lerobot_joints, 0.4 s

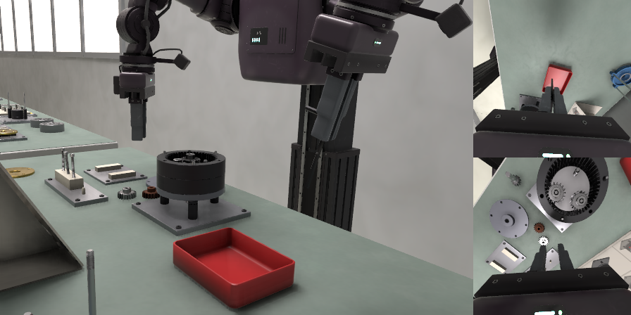R joints 109 15 -114 98 -69 16 31, 459 -30 148, 0 0 -100, 64 77 0, 23. L joints 142 70 -144 91 -80 29 24, 459 428 222, 4 -26 -97, 99 14 0, 5. Torso joints 781. Base. Camera 855 725 293, -64 -74 -22, -76 65 4
{"right_j1.pos": 109.5, "right_j2.pos": 15.2, "right_j3.pos": -113.7, "right_j4.pos": 98.2, "right_j5.pos": -69.2, "right_j6.pos": 15.7, "right_j7.pos": 31.5, "right_grip.pos": 21, "left_j1.pos": 142.1, "left_j2.pos": 70.2, "left_j3.pos": -143.7, "left_j4.pos": 90.8, "left_j5.pos": -80.1, "left_j6.pos": 29.2, "left_j7.pos": 23.9, "left_grip.pos": 4, "t1.pos": 780.8, "forward.pos": 0.0, "left.pos": 0.0, "turn_left.pos": 0.0}

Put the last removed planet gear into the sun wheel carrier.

{"right_j1.pos": 103.9, "right_j2.pos": 20.7, "right_j3.pos": -115.8, "right_j4.pos": 98.9, "right_j5.pos": -67.4, "right_j6.pos": 9.1, "right_j7.pos": 42.3, "right_grip.pos": 22, "left_j1.pos": 142.1, "left_j2.pos": 70.3, "left_j3.pos": -143.7, "left_j4.pos": 90.8, "left_j5.pos": -80.1, "left_j6.pos": 29.2, "left_j7.pos": 23.9, "left_grip.pos": 0, "t1.pos": 780.7, "forward.pos": 0.0, "left.pos": 0.0, "turn_left.pos": 0.0}
